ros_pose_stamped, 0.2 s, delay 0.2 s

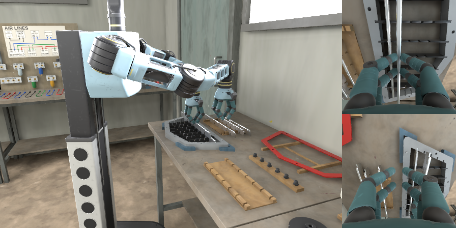R 490 105 129, 0 0 -100, -94 -34 0, 13, tips 19 -15 131, 19 14 131, -19 14 131, -19 -14 131. L 361 214 73, 0 0 -100, -94 -33 -1, 1, tips 19 8 130, 19 -9 130, -19 -9 130, -19 8 130. Base. Camera 289 -970 467, -4 96 -29, 100 3 -2
right_pose: {position: {x: 0.4904, y: 0.1052, z: 0.1292}, orientation: {x: -0.819, y: 0.573, z: 0.000, w: 0.002}}
right_gripper: {position: 0.0127}
right_thumb: {thumb_x: 0.0188, thumb_y: -0.0146, thumb_z: 0.1310}
right_index: {index_x: 0.0186, index_y: 0.0143, index_z: 0.1310}
right_middle: {middle_x: -0.0186, middle_y: 0.0142, middle_z: 0.1311}
right_ring: {ring_x: -0.0186, ring_y: -0.0144, ring_z: 0.1309}
left_pose: {position: {x: 0.3608, y: 0.2138, z: 0.0731}, orientation: {x: -0.816, y: 0.578, z: -0.001, w: 0.003}}
left_gripper: {position: 0.0014}
left_thumb: {thumb_x: 0.0185, thumb_y: 0.0083, thumb_z: 0.1299}
left_index: {index_x: 0.0186, index_y: -0.0093, index_z: 0.1304}
left_middle: {middle_x: -0.0186, middle_y: -0.0092, middle_z: 0.1303}
left_ring: {ring_x: -0.0186, ring_y: 0.0084, ring_z: 0.1304}
base: {forward: 0.0000, left: 0.0000, turn_left: 0.000}

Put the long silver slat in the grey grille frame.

right_pose: {position: {x: 0.4905, y: 0.1054, z: 0.1291}, orientation: {x: -0.819, y: 0.573, z: 0.000, w: 0.002}}
right_gripper: {position: 0.0124}
right_thumb: {thumb_x: 0.0188, thumb_y: -0.0138, thumb_z: 0.1312}
right_index: {index_x: 0.0186, index_y: 0.0138, index_z: 0.1313}
right_middle: {middle_x: -0.0186, middle_y: 0.0143, middle_z: 0.1311}
right_ring: {ring_x: -0.0186, ring_y: -0.0139, ring_z: 0.1309}
left_pose: {position: {x: 0.3590, y: 0.2132, z: 0.0689}, orientation: {x: -0.817, y: 0.577, z: 0.005, w: 0.001}}
left_gripper: {position: 0.0000}
left_thumb: {thumb_x: 0.0185, thumb_y: -0.0109, thumb_z: 0.1188}
left_index: {index_x: 0.0186, index_y: 0.0201, index_z: 0.1109}
left_middle: {middle_x: -0.0186, middle_y: 0.0200, middle_z: 0.1108}
left_ring: {ring_x: -0.0186, ring_y: -0.0208, ring_z: 0.1110}
